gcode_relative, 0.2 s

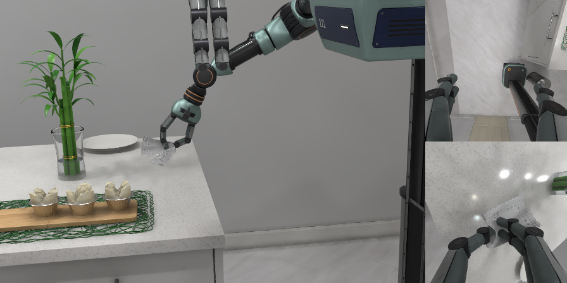R 432 -599 970, 49 -3 -87, 87 -5 49, 0, tips 0 -7 144, 12 9 146, -12 10 146. L 411 361 1341, 0 0 -100, 0 -100 0, 126, tips 0 75 145, 12 -74 147, -12 -74 147. Camera 485 1097 1415, -10 -96 -25, -99 12 -4

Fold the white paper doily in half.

T1 G91 G1 X-11.6 Y-0.2 Z-12.0 A0.3 B6.0 C0.0 S0.0
